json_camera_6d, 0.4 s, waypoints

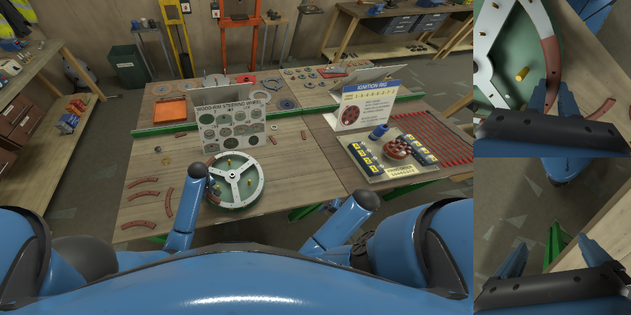R 434 267 720, 0 55 83, -84 -45 30, 94. L -148 175 794, 0 55 83, -75 55 -37, 25. Base. Camera 848, 0 -55 -83
{"right": {"position": [0.434, 0.267, 0.720], "rotation": [-0.543, 0.700, -0.464, -0.840, -0.452, 0.302], "gripper": 0.094}, "left": {"position": [-0.148, 0.175, 0.794], "rotation": [0.665, 0.623, -0.411, -0.747, 0.554, -0.368], "gripper": 0.025}, "base": [0.000, 0.000, 0.000]}

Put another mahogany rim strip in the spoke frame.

{"right": {"position": [0.434, 0.267, 0.720], "rotation": [-0.543, 0.700, -0.464, -0.840, -0.452, 0.301], "gripper": 0.094}, "left": {"position": [-0.145, 0.179, 0.801], "rotation": [0.665, 0.624, -0.411, -0.747, 0.553, -0.368], "gripper": 0.000}, "base": [0.000, 0.000, 0.000]}
